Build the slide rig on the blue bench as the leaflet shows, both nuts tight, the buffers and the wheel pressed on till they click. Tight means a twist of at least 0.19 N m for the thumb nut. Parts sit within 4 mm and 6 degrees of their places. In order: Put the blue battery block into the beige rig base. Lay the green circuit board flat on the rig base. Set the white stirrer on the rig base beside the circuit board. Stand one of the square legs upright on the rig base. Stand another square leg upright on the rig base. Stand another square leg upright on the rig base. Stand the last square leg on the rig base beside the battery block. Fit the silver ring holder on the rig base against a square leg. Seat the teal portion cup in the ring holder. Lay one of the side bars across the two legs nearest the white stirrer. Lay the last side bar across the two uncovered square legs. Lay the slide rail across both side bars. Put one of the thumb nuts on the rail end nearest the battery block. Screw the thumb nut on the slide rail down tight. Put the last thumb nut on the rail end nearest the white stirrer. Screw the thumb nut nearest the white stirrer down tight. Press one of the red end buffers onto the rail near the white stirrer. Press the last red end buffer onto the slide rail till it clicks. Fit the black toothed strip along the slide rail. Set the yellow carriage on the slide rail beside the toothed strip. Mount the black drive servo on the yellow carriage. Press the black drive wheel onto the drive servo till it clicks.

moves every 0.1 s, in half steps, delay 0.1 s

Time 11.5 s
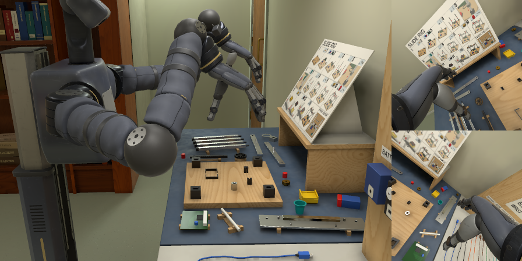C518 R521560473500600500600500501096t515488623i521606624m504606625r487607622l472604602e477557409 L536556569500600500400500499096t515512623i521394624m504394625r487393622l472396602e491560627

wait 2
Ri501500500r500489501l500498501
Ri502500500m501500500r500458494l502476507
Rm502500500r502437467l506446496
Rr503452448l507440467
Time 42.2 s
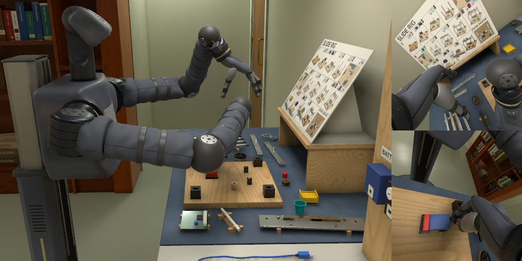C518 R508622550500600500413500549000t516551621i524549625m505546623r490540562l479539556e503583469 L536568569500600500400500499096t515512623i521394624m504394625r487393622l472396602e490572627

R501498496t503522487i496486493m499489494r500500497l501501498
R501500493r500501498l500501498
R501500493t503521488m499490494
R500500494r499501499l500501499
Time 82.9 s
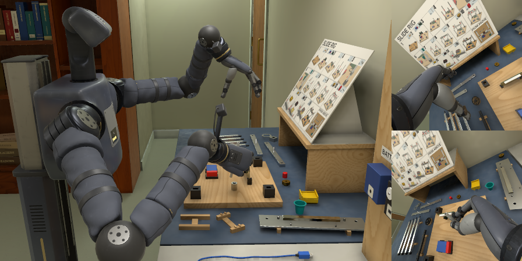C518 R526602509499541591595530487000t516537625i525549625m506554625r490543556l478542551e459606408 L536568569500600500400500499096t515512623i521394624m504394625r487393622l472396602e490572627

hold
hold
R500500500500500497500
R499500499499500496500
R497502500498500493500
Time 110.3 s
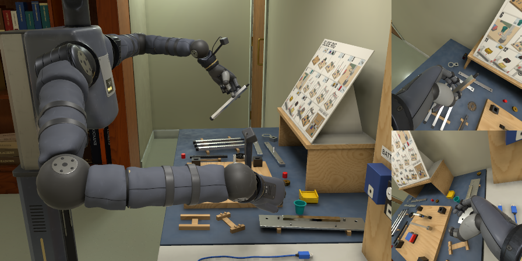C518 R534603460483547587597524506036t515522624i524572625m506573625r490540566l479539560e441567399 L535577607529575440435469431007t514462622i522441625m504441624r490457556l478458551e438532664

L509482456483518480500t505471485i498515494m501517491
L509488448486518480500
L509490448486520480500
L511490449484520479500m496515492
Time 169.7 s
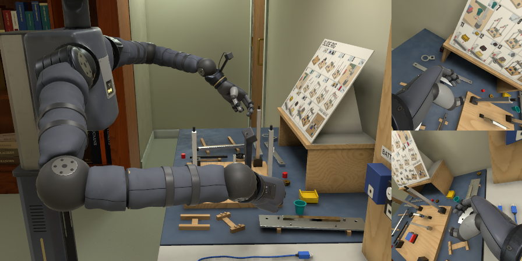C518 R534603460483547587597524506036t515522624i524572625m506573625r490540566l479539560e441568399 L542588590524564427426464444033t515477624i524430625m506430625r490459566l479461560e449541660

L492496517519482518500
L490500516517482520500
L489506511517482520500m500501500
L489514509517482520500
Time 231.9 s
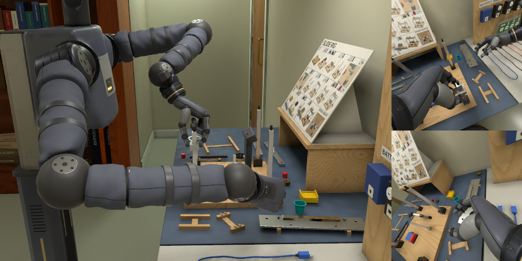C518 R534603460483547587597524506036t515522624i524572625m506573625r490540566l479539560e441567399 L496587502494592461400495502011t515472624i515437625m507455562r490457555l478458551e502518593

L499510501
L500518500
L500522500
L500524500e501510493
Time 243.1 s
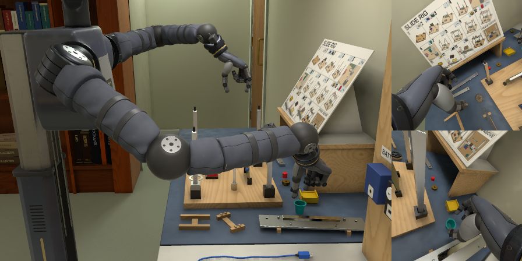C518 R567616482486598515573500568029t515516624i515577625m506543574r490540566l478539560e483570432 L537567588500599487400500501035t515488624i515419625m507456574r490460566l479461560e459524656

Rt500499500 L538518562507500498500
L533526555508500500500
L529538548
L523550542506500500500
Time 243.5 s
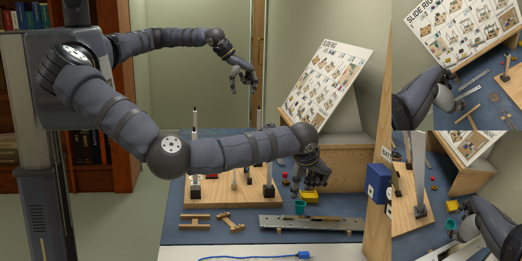C518 R567616482486598515574500568030t515515624i515578625m506543574r490540566l478539560e483570431 L544573600500600492400500502035t515488624i515419625m507456574r490460566l479461560e458527657

L519558538507500498500
L519564538507500498500e500510500
L520564539507500498500
L519556538507500498500
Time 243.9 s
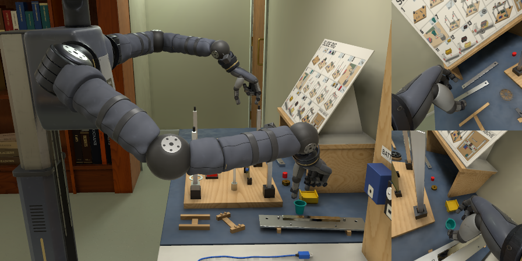C518 R567616482486598515574500568030t515515624i515578625m506543574r490540566l478539560e483569432 L549587609500600497400500502035t515488624i515419625m507456574r490460566l479461560e458530657

L515548531
L509534523503498500500
L504520515
L504506507501500499500
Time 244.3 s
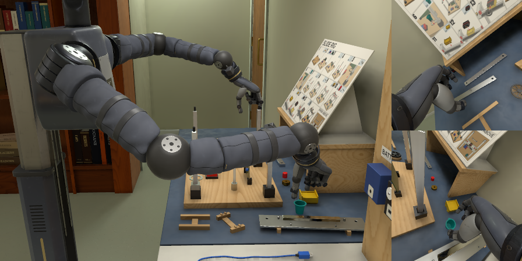C518 R567616482486598515574500568030t515515624i515578625m506543574r490540566l478539560e483569432 L551595615500600499400500501035t515488624i515419625m507456574r490460566l479461560e458532657

L501500501
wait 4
L500500500
hold
hold
R500504500
R501508499
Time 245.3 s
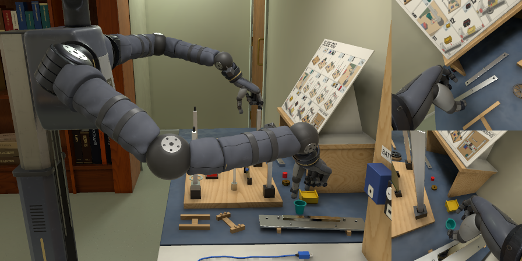C518 R567616482486598515574500568030t515515624i515578625m506543574r490540566l478539560e483570432 L551595615500600500400500501035t515488624i515419625m507456574r490460566l479461560e458532657

R501516499
R500520500
R499522501
R499522499
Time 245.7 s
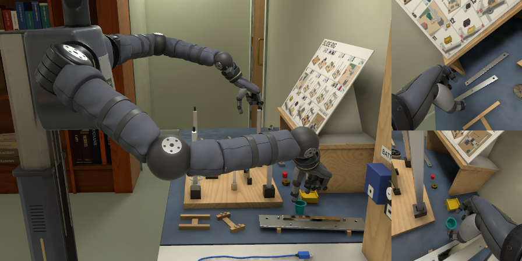C518 R568620482486598515574500568030t515515624i515578625m506543574r490540566l478539560e483571433 L551595615500600500400500501035t515488624i515419625m507456574r490460566l479461560e458532657

R499520499
R499518499
R500518500
R500516500
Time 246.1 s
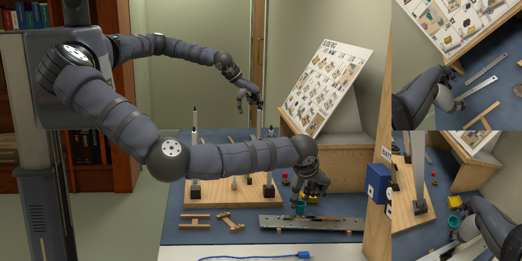C518 R567624482486598515574500568030t515515624i515578625m506543574r490540566l478539560e483573434 L551595615500600500400500501035t515488624i515419625m507456574r490460566l479461560e458532657

R500510500
R500506500
hold
hold
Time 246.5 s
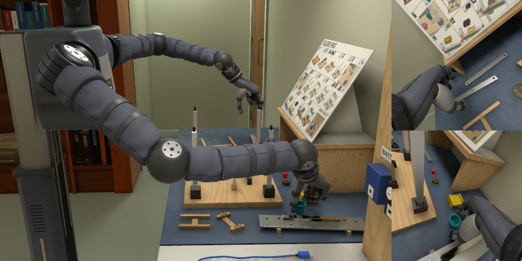C518 R567626482486598515574500568030t515515624i515578625m506543574r490540566l478539560e483573435 L551595615500600500400500501035t515488624i515419625m507456574r490460566l479461560e458532657

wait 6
Rt500505500i500495500
hold
Rt500505500
Rt500504500i500496500
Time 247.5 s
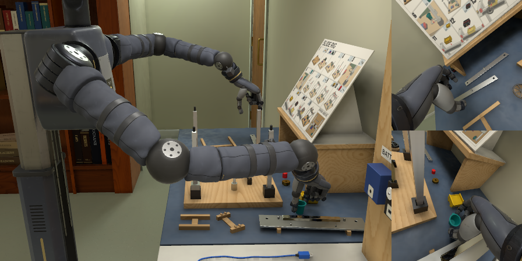C518 R567626482486598515574500568023t515520624i515573625m506543574r490540566l478539560e483573434 L551595615500600500400500501035t515488624i515419625m507456574r490460566l479461560e458532657

Rt500504500i500496500
Rt500504500i500496500
Rt500504500i500496500
Rt500504500i500496500
Rt500504500i500496500
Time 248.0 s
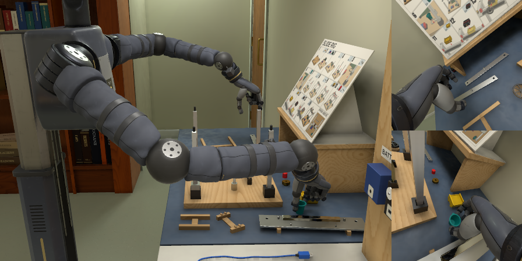C518 R567626482486598515574500568016t515525624i515569625m506543574r490540566l478539560e483573434 L551595615500600500400500501035t515488624i515419625m507456574r490460566l479461560e458532657

Rt500504500i500496500
Rt500504500i500496500
Rt500502499i500498499
Rt500505499i500495499m500500498r500500498l501500498
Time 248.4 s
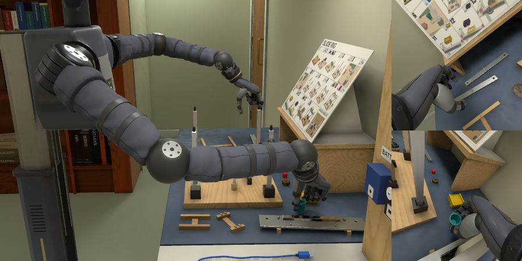C518 R567626482486598515574500568011t515529625i515566626m506543574r490540566l478539560e483573434 L551595615500600500400500501035t515488624i515419625m507456574r490460566l479461560e458532657

Rm500500497r500500497
Rt500505499m500500497r500500497l501500497
Rt501505499i501494499m500500497r500500497
R500494500m500500497r500500497l500500498
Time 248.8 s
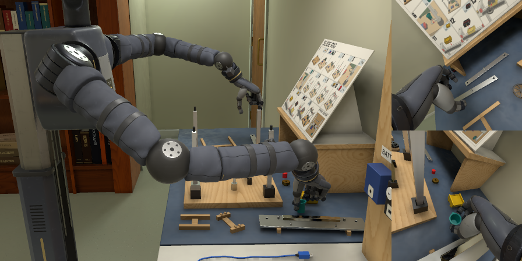C518 R567626482486598515574500568010t515530624i515565625m506544571r490540563l479539557e483573434 L551595615500600500400500501035t515488624i515419625m507456574r490460566l479461560e458532657

R500488500t500506499m500500497r500500497l500500498
R499482499
R499480499m500500498r500501498l500501498
R500480500
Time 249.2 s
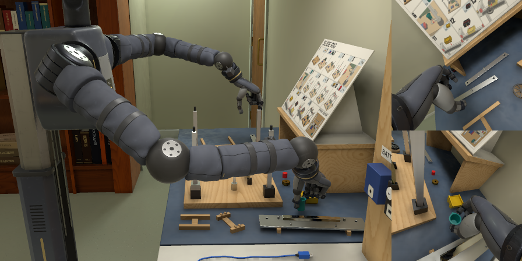C518 R567623482486598515574500568009t515530624i516565625m506544568r490540560l479540555e483572433 L551595615500600500400500501035t515488624i515419625m507456574r490460566l479461560e458532657

R500482500
R500484500
R501488499
R500492500
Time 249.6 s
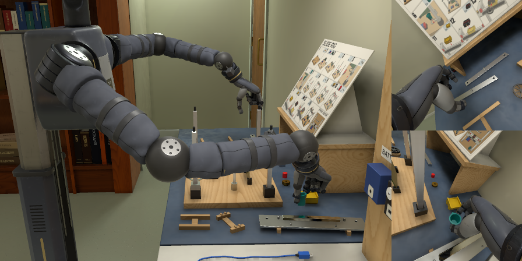C518 R567620482486598515574500568009t515530624i516565626m506544566r490541559l479541554e483571433 L551595615500600500400500501035t515488624i515419625m507456574r490460566l479461560e458532657

R500494500
hold
hold
hold
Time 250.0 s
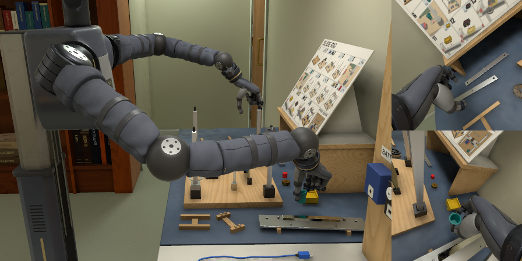C518 R568619482486598515574500568009t515530624i516565626m506544566r490541559l479541554e483571432 L551595615500600500400500501035t515488624i515419625m507456574r490460566l479461560e458532657

Rt500503499i500497499
Rt500501500i500499500
Rt500499500i500501500
hold
hold
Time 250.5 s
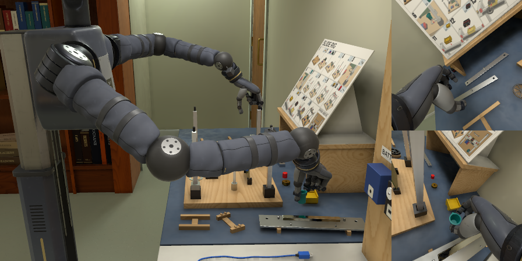C518 R568619482486598515574500568011t515528625i515566626m506544566r490541559l479541554e483571432 L551595615500600500400500501035t515488624i515419625m507456574r490460566l479461560e458532657

hold
R496486496499498501500
R493470493499496501500e501484484
R490454487500492500500e501476479
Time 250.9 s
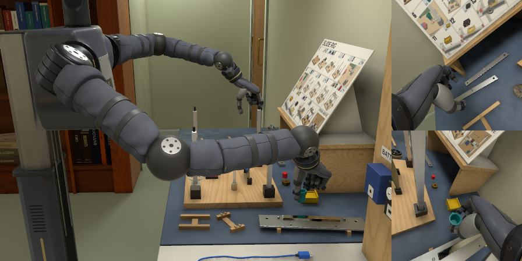C518 R567616481485598515573501569011t515528625i515566626m506544566r490541559l479541554e483569431 L551595615500600500400500501035t515488624i515419625m507456574r490460566l479461560e458532657

R488444483501490501500
R488436483501488501500
R490434485500488503500
R488434486500488503500
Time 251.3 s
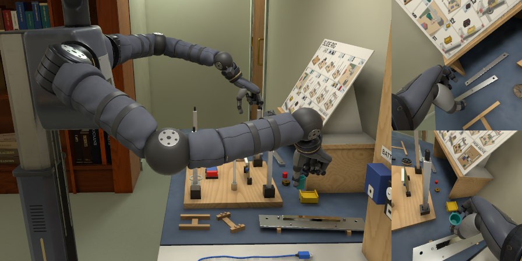C518 R564603478483598514567501575011t515528625i515566626m506544566r490541559l479541554e484564427 L551595615500600500400500501035t515488624i515419625m507456574r490460566l479461560e458532657

R486440486500488503500
R480446489500486503500
R476450493501482504500
R470456499501478504500
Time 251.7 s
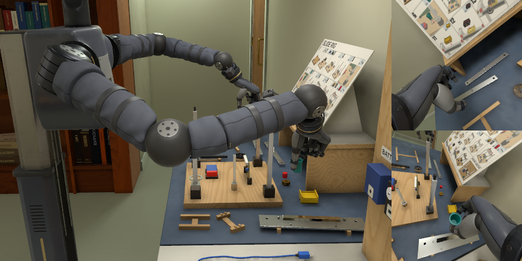C518 R560590475480597512558502582011t515528625i515566626m506544566r490541559l479541554e484559425 L551595615500600500400500501035t515488624i515419625m507456574r490460566l479461560e458532657

R468460505501476504500
R468464508501474504500
R469464506501474504500
R468464505500474506500
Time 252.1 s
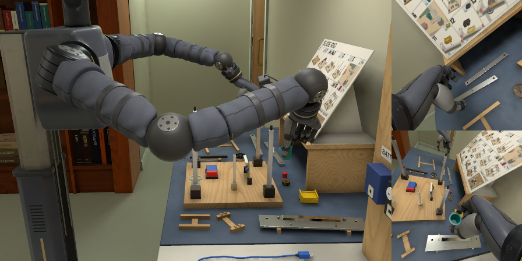C518 R553582476476597509541502591011t515528625i515566626m506544566r490541559l479541554e485556425 L551595615500600500400500501035t515488624i515419625m507456574r490460566l479461560e458532657

R465464505500474506500
R466466506501474504500
R468466505501474504500
R468464505500474506500
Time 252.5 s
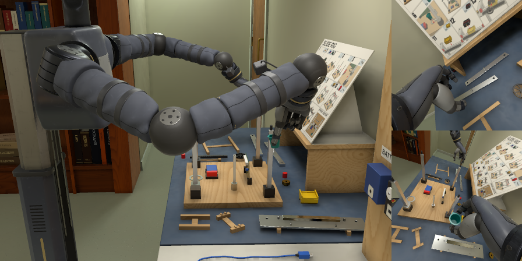C518 R546575477472596505525503597011t515528625i515566626m506544566r490541559l479541554e487554425 L551595615500600500400500501035t515488624i515419625m507456574r490460566l479461560e458532657

R469460506500474506500
R468462508501474504500e509478503
R465466510501474504500e506474497
R462476516500474506500e504478499
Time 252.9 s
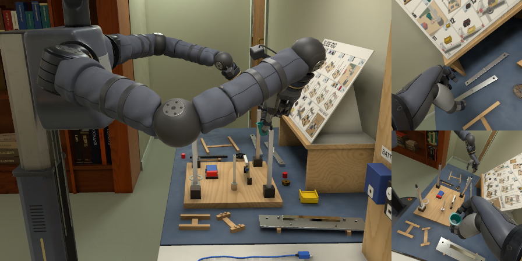C518 R538566478468595498503503600011t515528625i515566626m506544566r490541559l479541554e489549426 L551595615500600500400500501035t515488624i515419625m507456574r490460566l479461560e459532657

R462484527500474506500e506482503
R461490534501474504500e507482504
R461492537501474504500e507482504
R458492537501476504500e507482504
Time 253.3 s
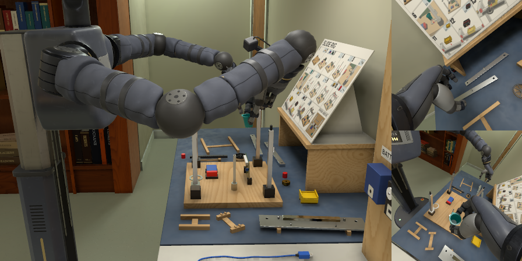C518 R529564485467594492483502598011t515528625i515566626m506544566r490541559l479541554e490544427 L551595615500600500400500501035t515488624i515419625m507456574r490460566l479461560e458532657

R455494535501476504500e506486506
R454494533501474504500e507484507
R455494535500474506500e510490513
R457492536500476506500e513496518
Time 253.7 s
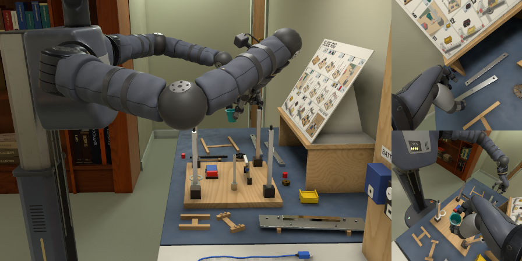C518 R519562492466593486464501593011t515528625i515566626m506544566r490541559l479541554e492541428 L551595615500600500400500501035t515488624i515419625m507456574r490460566l479461560e458533657

R460492539501476504500e512492520
R460492539501474504500e513484521
R458494535501474504500e513488521
R461500532501476504500
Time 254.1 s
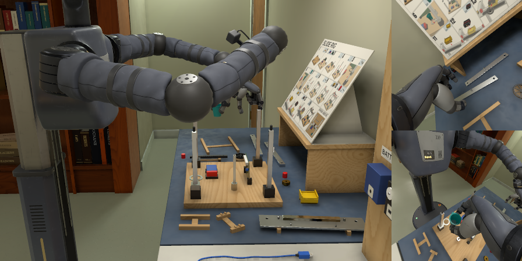C518 R510561500466592480447499584011t515528625i515566626m506544566r490541559l479541554e495539433 L551595615500600500400500501035t515488624i515419625m507456574r490460566l479461560e458533657

R464508532501476504500
R464526532501478504500
R465540527501482504500
R469540523500484503500
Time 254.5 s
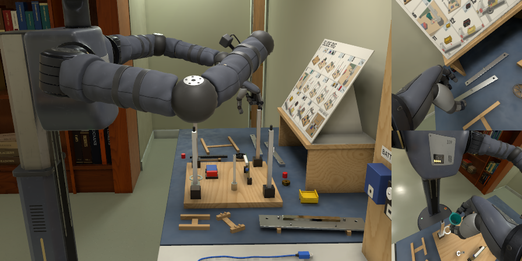C518 R502566506467591475433497575011t515528625i515566626m506544566r490541559l479541554e497543438 L551595615500600500400500501035t515488624i515419625m507456574r490460566l479461560e458533657

R476532522500486503500e506504517
R483522517501490501500e506492511
R490514513501494501500e504490507
R493508507
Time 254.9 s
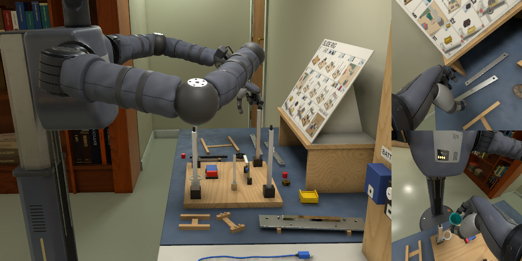C518 R498571510468591472427496569011t515528625i515566626m506544566r490541559l479541554e498543441 L551595615500600500400500501035t515488624i515419625m507456574r490460566l479461560e458532657

hold
hold
hold
R500510500
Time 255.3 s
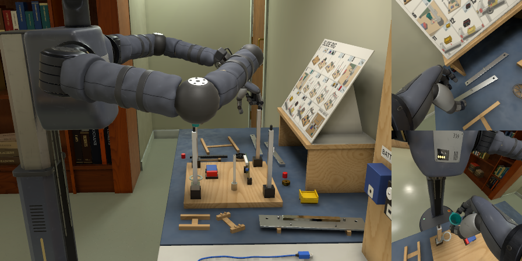C518 R498571511468591472427495569011t515528625i515566626m506544566r490541559l479541554e498543441 L551595615500600500400500501035t515488624i515419625m507456574r490460566l479461560e458532657

R499524499
R499538499
R499548499
R499554499
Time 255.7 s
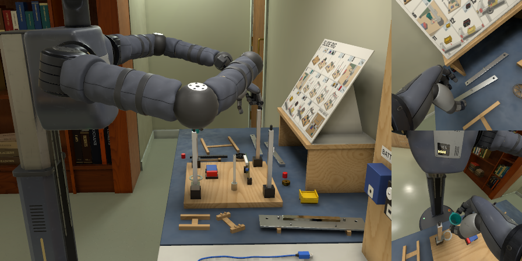C518 R498579510468591472427495569011t515528625i515566626m506544566r490541559l479541554e497547441 L551595615500600500400500501035t515488624i515419625m507456574r490460566l479461560e458532657

R500554497
R500554497
R499554499e494518500
R497554500
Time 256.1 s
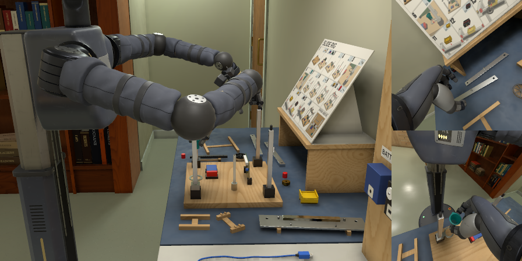C518 R497591510468591472428495569011t515528625i515566626m506544566r490541559l479541554e495553441 L551595615500600500400500501035t515488624i515419625m507456574r490460566l479461560e458532657

R500550500
R500550500
R499548499
R496544499
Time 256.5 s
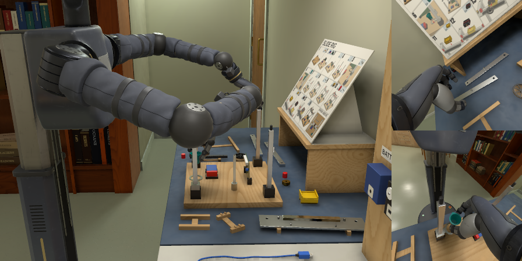C518 R497602510468591472428495569011t515528625i515566626m506544566r490541559l479541554e494558441 L551595615500600500400500501035t515488624i515419625m507456574r490460566l479461560e459532657

R497536497
R497528497
R499520499
hold
